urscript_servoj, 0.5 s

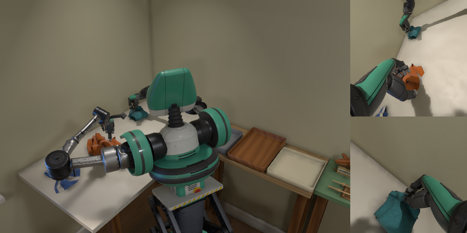R joints 97 14 -80 42 82 -44 -4, 785 -62 56, 15 8 -98, 85 49 17, 1, tips 17 39 125, 22 55 127, 5 55 126, -13 48 122, -28 49 110. L joints 101 82 -73 136 81 -68 33, 446 200 134, 0 0 -100, -91 42 0, 54, tips 15 -12 124, 21 -81 125, 4 -82 125, -13 -82 122, -28 -84 109. Torso joints 155. Base. Camera -921 565 1072, 75 -42 -51, -49 -87 0
servoj([1.6982, 0.2505, -1.3986, 0.7329, 1.4369, -0.7608, -0.0721]) # right
rq_move(252) # right
set_thumb([0.017, 0.039, 0.125]) # right
set_index([0.022, 0.055, 0.127]) # right
set_middle([0.005, 0.055, 0.126]) # right
set_ring([-0.013, 0.048, 0.122]) # right
set_little([-0.028, 0.049, 0.110]) # right
servoj([1.7570, 1.4254, -1.2660, 2.3786, 1.4053, -1.1920, 0.5697]) # left
rq_move(110) # left
set_thumb([0.015, -0.012, 0.124]) # left
set_index([0.021, -0.081, 0.125]) # left
set_middle([0.004, -0.082, 0.125]) # left
set_ring([-0.013, -0.082, 0.122]) # left
set_little([-0.028, -0.084, 0.109]) # left
set_torso([0.155])
set_base([0.000, 0.000, 0.0000])

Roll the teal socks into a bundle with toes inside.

servoj([1.6784, 0.1717, -1.3696, 0.5900, 1.4691, -0.7416, -0.1715]) # right
rq_move(255) # right
set_thumb([0.021, 0.081, 0.101]) # right
set_index([0.019, 0.029, 0.114]) # right
set_middle([0.004, 0.044, 0.120]) # right
set_ring([-0.012, 0.048, 0.122]) # right
set_little([-0.028, 0.050, 0.110]) # right
rq_move(111) # left
set_index([0.021, -0.082, 0.125]) # left
set_middle([0.003, -0.082, 0.125]) # left
set_ring([-0.013, -0.082, 0.121]) # left
set_little([-0.027, -0.084, 0.109]) # left
set_base([0.000, 0.000, 0.0001])
